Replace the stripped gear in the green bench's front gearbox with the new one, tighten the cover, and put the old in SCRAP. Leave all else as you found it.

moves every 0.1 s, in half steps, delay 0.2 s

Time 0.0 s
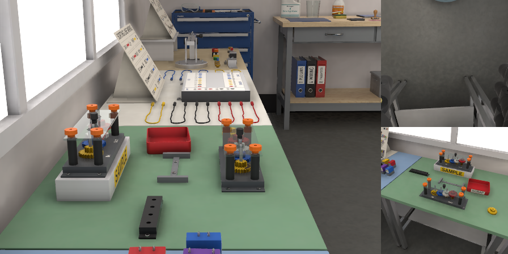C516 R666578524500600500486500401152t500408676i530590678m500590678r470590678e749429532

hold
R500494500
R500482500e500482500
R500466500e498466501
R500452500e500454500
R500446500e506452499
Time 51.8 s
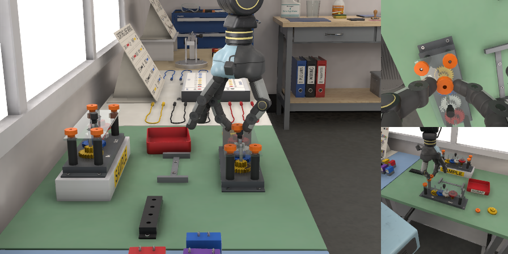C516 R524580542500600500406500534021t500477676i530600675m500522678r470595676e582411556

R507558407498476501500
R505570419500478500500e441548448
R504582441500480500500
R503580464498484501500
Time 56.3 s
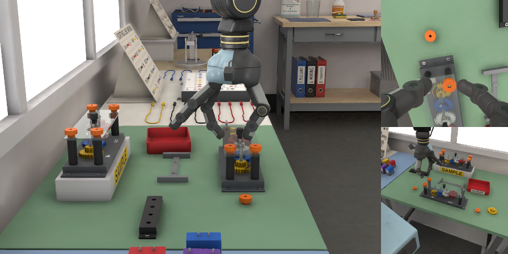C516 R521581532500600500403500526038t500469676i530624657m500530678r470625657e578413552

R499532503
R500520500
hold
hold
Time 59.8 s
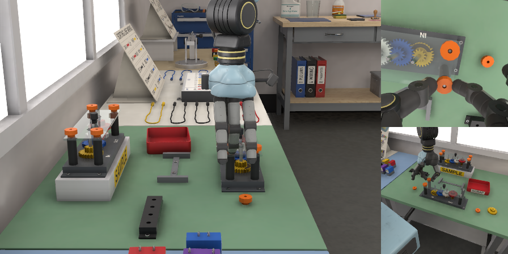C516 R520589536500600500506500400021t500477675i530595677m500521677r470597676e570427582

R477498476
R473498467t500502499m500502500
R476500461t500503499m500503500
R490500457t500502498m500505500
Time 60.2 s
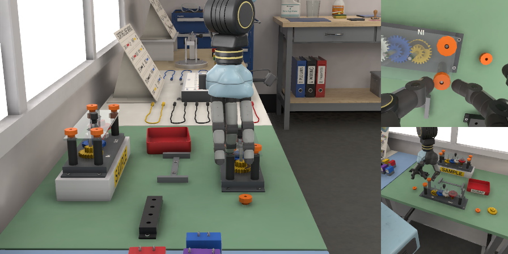C516 R518589534500600500506500400027t500471677i530595677m500521678r470598676e569428581

R509500458t500503498
R527500467
R541500475
R550502491t500501499
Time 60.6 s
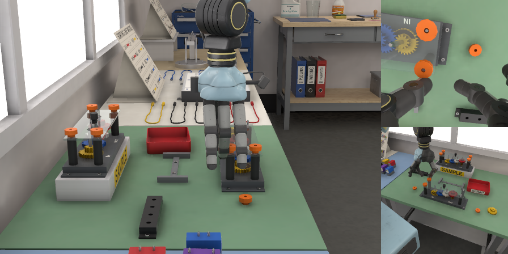C516 R515589526500600500507500400033t500469676i530595677m500526678r470598676e566429577

R549500505t500499500
R539500521
R525500536t500498501i500505497r500505497
R506500543t500497501i500517491m500501500r500514491
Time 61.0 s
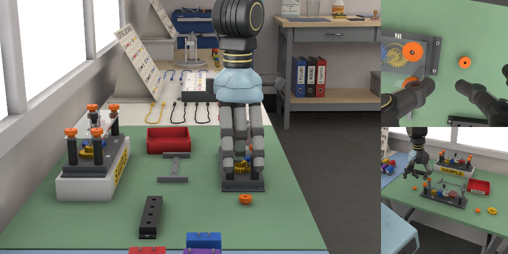C516 R523589523500600500507500400030t500473674i530595677m500527678r470598676e568425573

R485500538i500519489r500519487e504508537
R470500528t500497501i500516490r500515490
R460500518
R457502501t500498501
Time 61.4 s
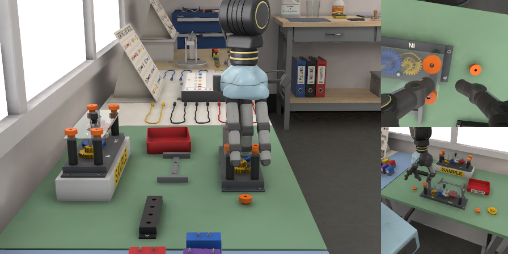C516 R526589530500600500506500400031t500473675i530605671m500527678r470606671e571424578

R460502490
R466500480t500503500i500501499
R473500469t500505499
R487500461t500506499
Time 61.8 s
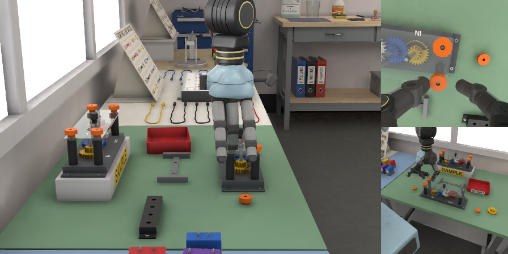C516 R518589533500600500506500400039t500465677i530616664m500528678r470618663e569428581

R506500458t500506499
R525500463t500507499
R541500470t500507499
R552500487t500506499
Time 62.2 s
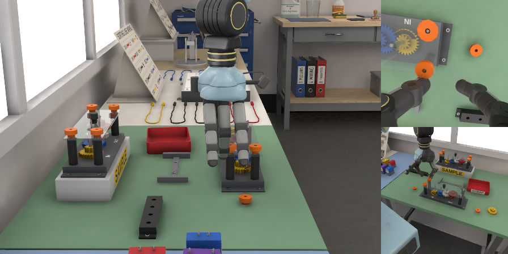C516 R515589527500600500507500400038t500466677i530617663m500528678r470618663e566429577

R555498504
R539500521t500499500
R525500536t500497500i500502499r500502499
R505500541t500496500i500505496r500504497
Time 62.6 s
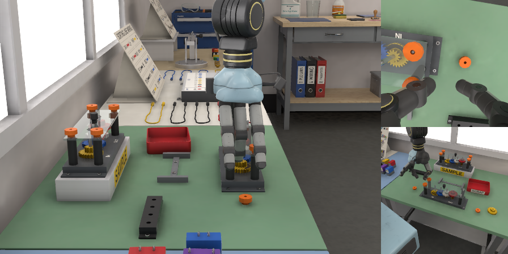C516 R523589523500600500507500400030t500474675i530617663m500528678r470618663e568425573

R485500538t500496501r500504497
R470500528t500496501
R460500518t500495501i500505496r500502498e489518525
R457502501i500505496
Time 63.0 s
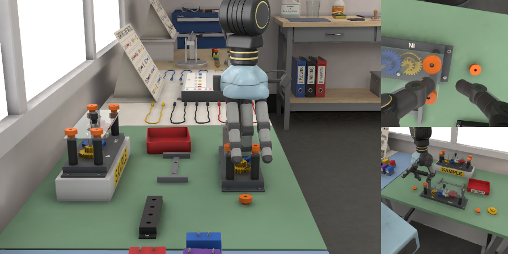C516 R526589530500600500506500400032t500473675i530620661m500528678r470621661e571424577

R460502490
R467500477t500503500i500502498
R473500469i500499500
R488500463t500505499
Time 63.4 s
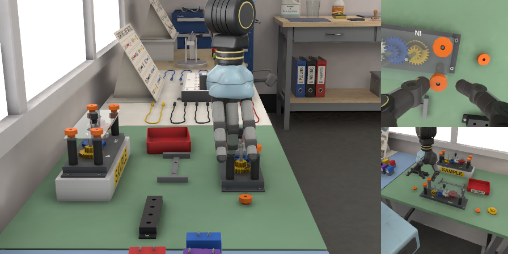C516 R519589533501600500506500400039t500466676i530622660m500528678r470620661e568427581

R507500459t500507499
R525498463i500501500
R541500470t500508498
R552500487t500507498
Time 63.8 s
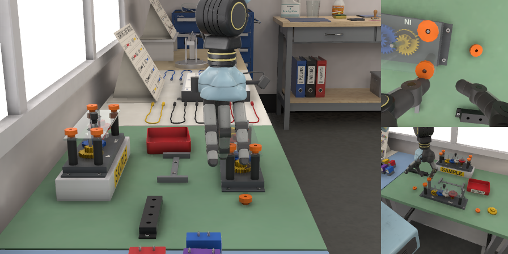C516 R515589527500600500507500400039t500465677i530621659m500528678r470619662e566429578

R561500503
R543500519t500498500
R524502535t500496501i500501499
R505500541t500496501i500502498r500505496
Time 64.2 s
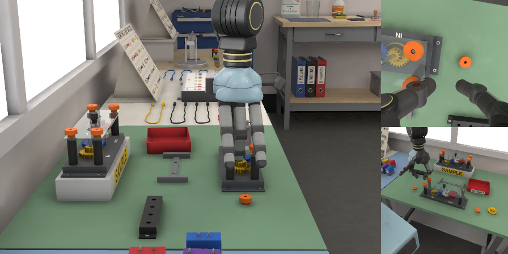C516 R523589524500600500507500400030t500475675i530622659m500528678r470619662e568425573

R484500541t500495501
R470500528t500495501i500503497e498514533
R459500516i500504496
R457500501t500498501
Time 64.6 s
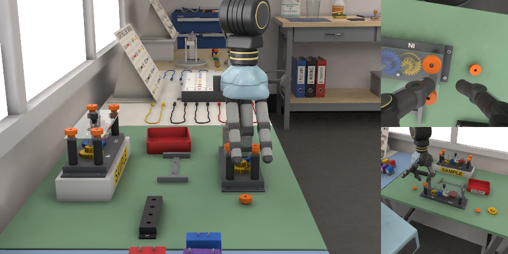C516 R526589531500600500506500400031t500473675i530621660m500528678r470622659e571424577

R460500490
R468500479t500503500i500505496
R473500469
R487500461t500506499i500503497
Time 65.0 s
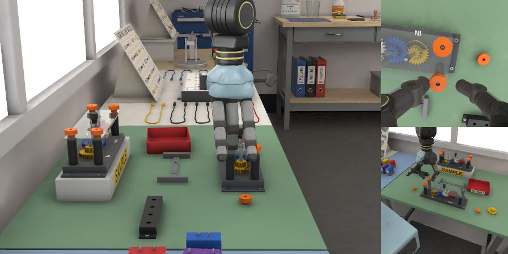C516 R518589533500600500506500400039t500465677i530621660m500528678r470624658e568428581

R506498458i500500499
R525498463t500507499i500499501
R541500470t500508498
R552500487t500507498
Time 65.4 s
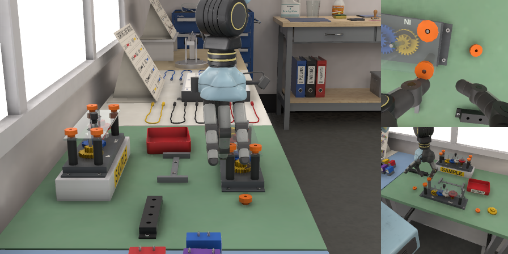C516 R515589527500600500507500400039t500465677i530624657m500528678r470624658e566429578

R558500504
R541500520t500498501
R524500535t500497501
R505500541t500496501i500500499
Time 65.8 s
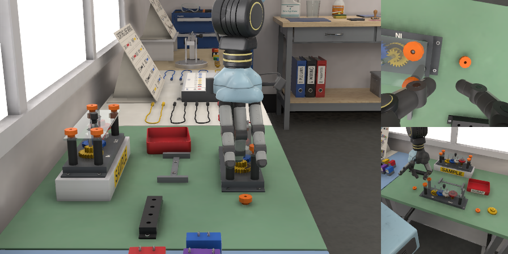C516 R523589524500600500507500400030t500475675i530624658m500528678r470624658e568425573

R486500540t500495501
R468500529t500494501i500501499
R459500516
R465500503t500498500
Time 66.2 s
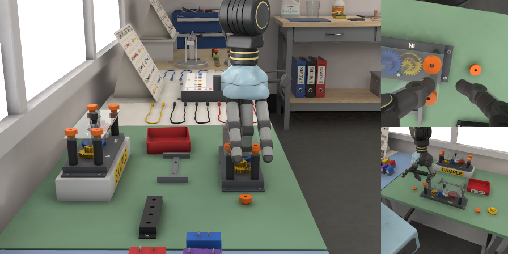C516 R526589531500600500506500400031t500473675i530623658m500528678r470624658e571424578

hold
Rt500502500
Rt500503500
Rt500504500
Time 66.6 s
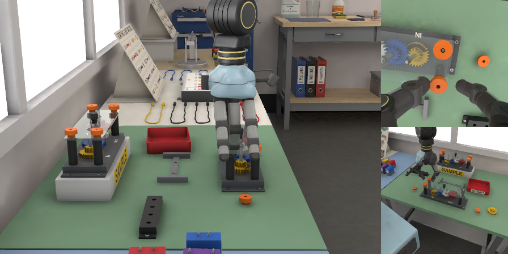C516 R520589534501600500506500400039t500466676i530625657m500528678r470624658e569426580

R490500494t500505499e494508506
R476500490t500506499
R469500481
R473500467t500507498
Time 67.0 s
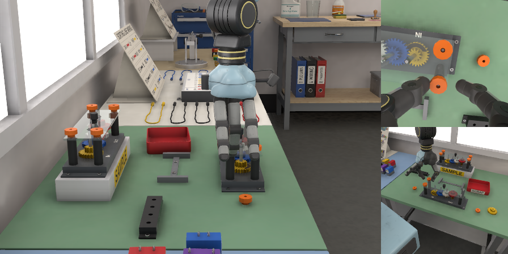C516 R520589533500600500506500400039t500466677i530625657m500528678r470624658e569427581

R488498458t500507498
R506498458t500507498
R525500463t500507498
R541500470t500506499
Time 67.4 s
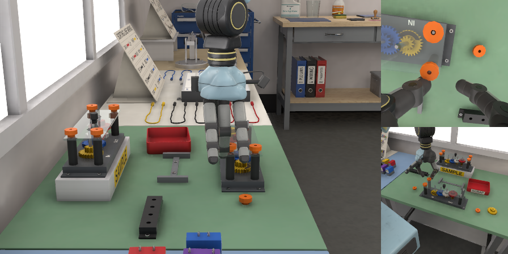C516 R515589530500600500506500400037t500467676i530625657m500528678r470624658e566429579

R549500486
R549498502
R539500520t500498501
R525500536t500496501
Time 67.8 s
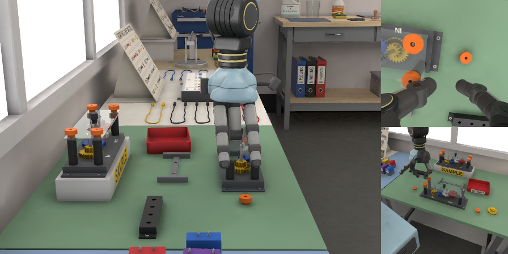C516 R521589523500600500507500400029t500475674i530625657m500528678r470624658e567427574

R505500541t500495501
R485500538
R468500529t500495501
R460500518t500495501
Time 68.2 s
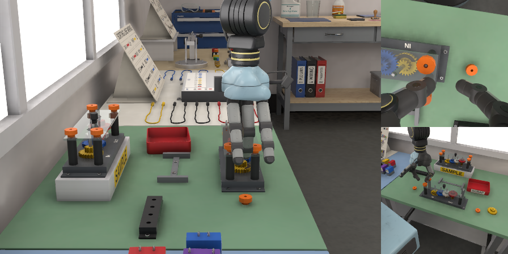C516 R526589529500600500506500400031t500474675i530625657m500528678r470624658e571424576

R457500501
R460500490
R466500480t500503499e482518501
R471500468t500504499
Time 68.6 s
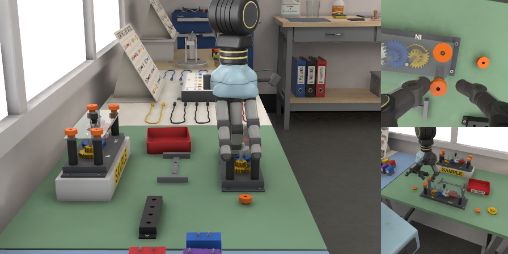C516 R520589534500600500506500400038t500466677i530625657m500528678r470624658e569426580

R487500461t500505499
R506498458t500506499
R525498463t500506499
R541500470t500507499
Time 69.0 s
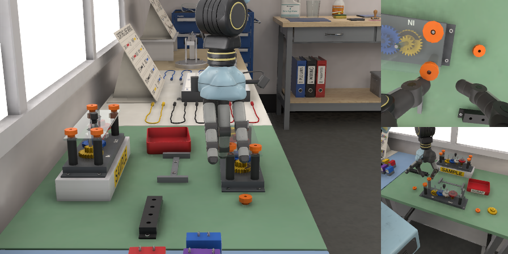C516 R515589529500600500506500400039t500466676i530625657m500528678r470624658e566429579

R552500487t500505499
R555500504
R539502521t500497501
R525500536t500496501
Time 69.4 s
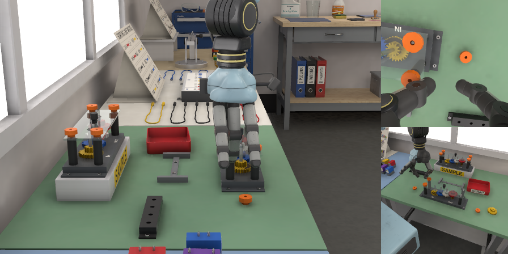C516 R521589523500600500507500400029t500475675i530625657m500528678r470624658e567427574

R505500541t500496501
R484500541t500494501
R468500529t500495501
R459500516t500495501
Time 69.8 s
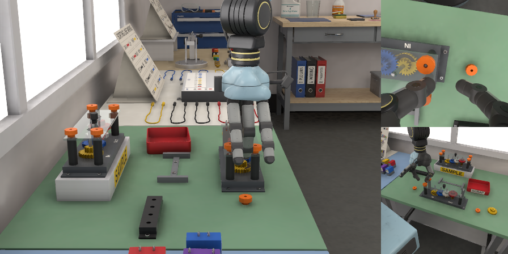C516 R527589528500600500506500400031t500474675i530625657m500528678r470624658e571424576

R466500510
R481500515
R495500516t500502499
R500500512t500503499
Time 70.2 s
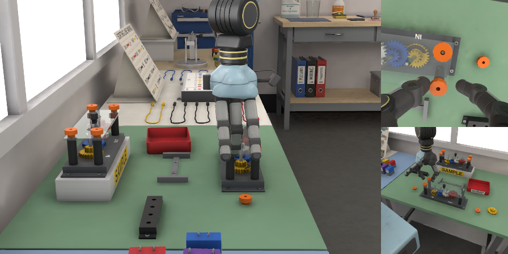C516 R521589534500600500506500400038t500466677i530625657m500528678r470624658e570426581

Rr500501499
Rt500502500
Rt500500501
Rt500503500m500497500
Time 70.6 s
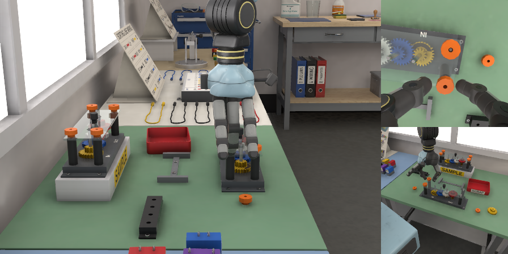C516 R520589536500600500506500400036t500469676i530625657m500528678r470624657e570427582

R499498498t500505500m500496500
Rt500506500
Rt500505500m500496501
Rt500505500m500496501
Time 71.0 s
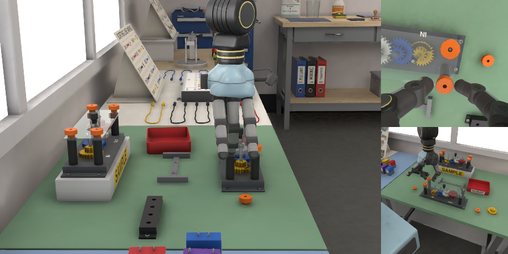C516 R520589536500600500506500400030t500472676i530625657m500525678r470625657e570426582

Rt500501500m500495500
Rt500503499i500499501m500495498r500499501
Rt500508497i500494505m500489495r500495504
Rt500512495i500493506m500483493r500493506
Rt500512496i500492506r500493506
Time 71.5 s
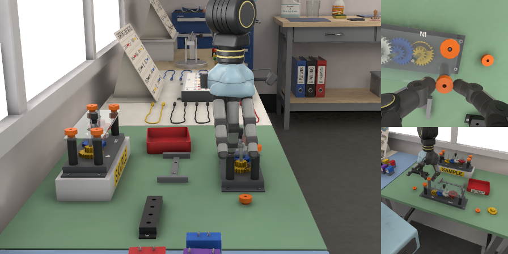C516 R520589536500600500506500400025t500475676i530624657m500523679r470625657e570426582

R501498502500474500500t500512496i500492506m500483494r500492506e498508522
R501498502500434500500i500492506r500492506
R500500500500408500500i500492505r500492506
R500502500500402500500i500492505r500492505
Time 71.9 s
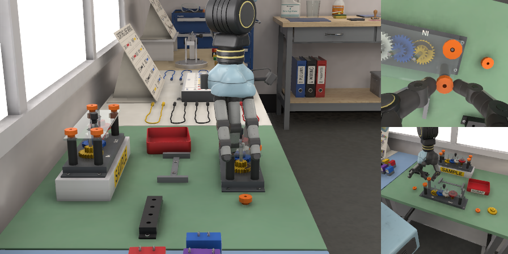C516 R520589536500600500519500402022t500476675i530614665m500522678r470615665e570427583

R500500500498404501500i500492505r500492505
R500500500498406501500i500492505r500493504e500532553
R500500500500408500500i500492505r500493504
R500500500501408502500
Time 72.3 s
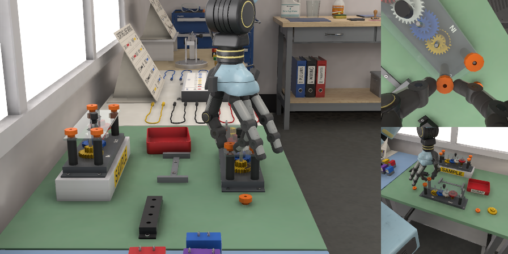C516 R520589536500600500578500437022t500477675i530605671m500522678r470606671e569433594

R500500500501408502500i500496502r500495502e499532544
R500498500498434501500
R498498501500470500500r500497501
R500496500i500499500r500496502
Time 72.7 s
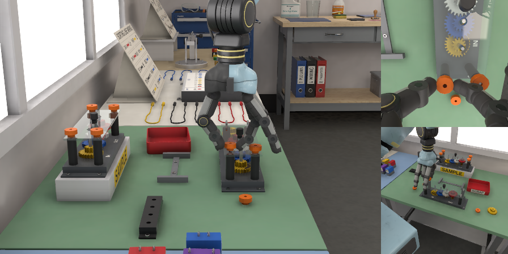C516 R520589536500600500600500498022t500477675i530598676m500522678r470599675e569439603

R500496500500502500500
hold
Ri500498500m500482493r500499500
hold
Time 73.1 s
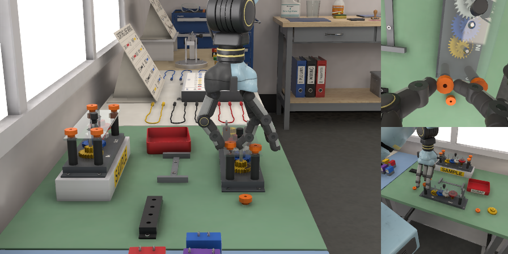C516 R520588536500600500600500504022t500477675i530596676m500522678r470595676e569441605

R500494500
R500486500
R500474500
R500464500500502500500
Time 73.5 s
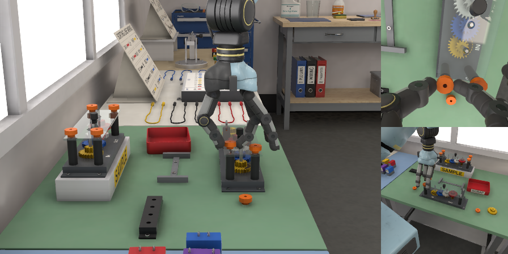C516 R520588536500600500600500504022t500477675i530594676m500522678r470594676e570441605

R490460483500516500500
R478460457500534500500
R466482432500552500500
R461512421500566500500
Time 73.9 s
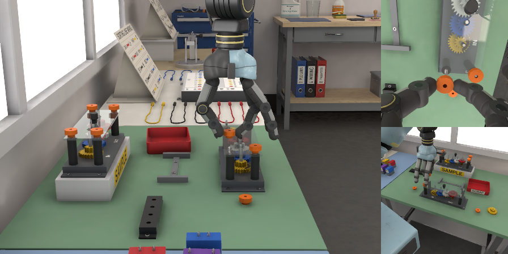C516 R518580534500600500600500496022t500477675i530594676m500522678r470594676e573437604

R463548426499574498500
R470572441499578498500e434534422
R480588461500576500500e439538431
R489594476501570502500e446538436
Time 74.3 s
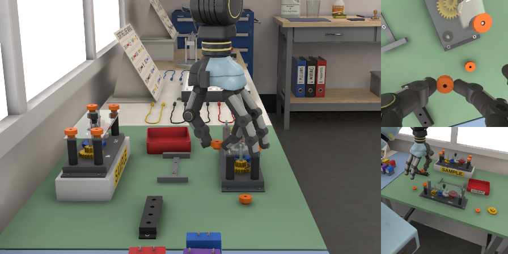C516 R511585519501600500587499450022t500477675i530594676m500522678r470594676e564436589

R495588487501558502500
R500572496501542502500
R500550500498524501500
R503534501498510501500
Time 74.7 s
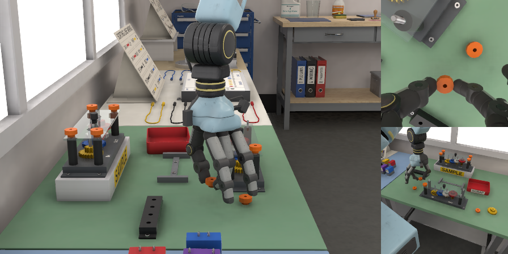C516 R508603514501600500554500416022t500477675i530594676m500522678r470594676e552445575

R501520502
hold
R500502500
hold
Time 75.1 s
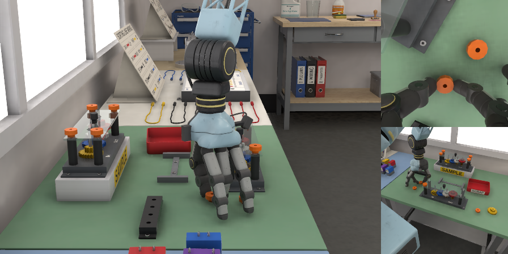C516 R508610514500600500548500412022t500477675i530594676m500522678r470594676e548449572

hold
Rt500505498m500491497
Rt500501500m500499500
Rt500499500m500501500
hold
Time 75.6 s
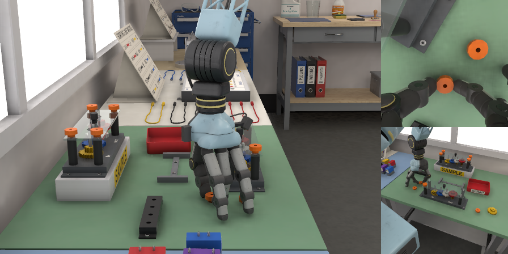C516 R508610514500600500548500412022t500477675i530594676m500522678r470594676e548449572

Rt500499500m500500499
Rt500498500i500502499m500500499r500502499
Rt500494500i500506498m500504500r500506497
Rt500492500i500517491m500506500r500517491
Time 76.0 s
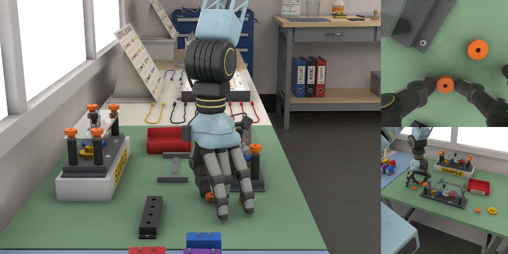C516 R508610514500600500548500412026t500475676i530594676m500524678r470594676e548449571

Ri500520489m500505500r500520488
Rt500497500i500519488m500502500r500519488
Ri500513490r500513491
Ri500509493r500509493
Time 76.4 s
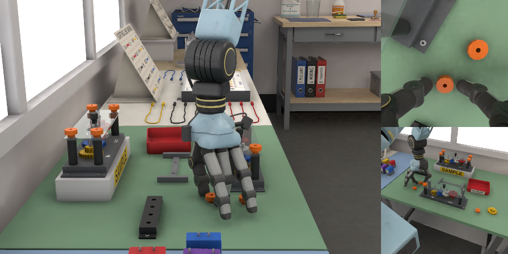C516 R508610514500600500548500412037t500469676i530609669m500529678r470609669e548449572

Rr500505496
Ri500503497r500503497
Ri500501499
R500488500t500502500i500501499m500498500
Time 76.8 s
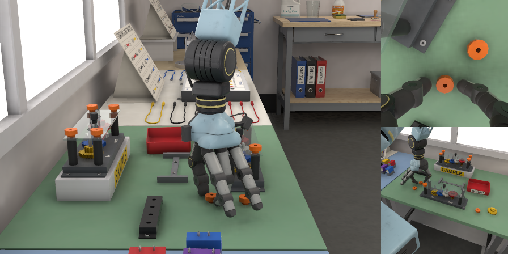C516 R508610514500600500548500412039t500468676i530624658m500530678r470623659e548449572

R500470500t500505499i500501499m500493498r500501499
R501448502500520500500t500501500i500504496m500500501r500503497
R505428504500556500500m500502500r500503497
R509418509500584500500m500503501
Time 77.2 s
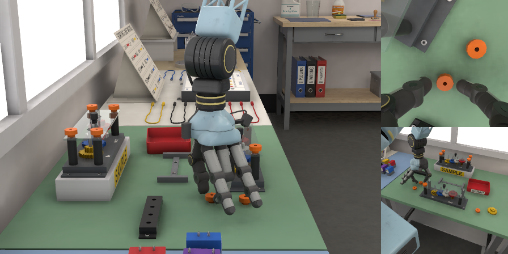C516 R508607514500600500548500412035t500469676i530622660m500527678r470620661e549447572

R517420514500598500500r500503497e559424478
R525432520499604498500r500506494
R532444528501606497500
R538456531501606497500
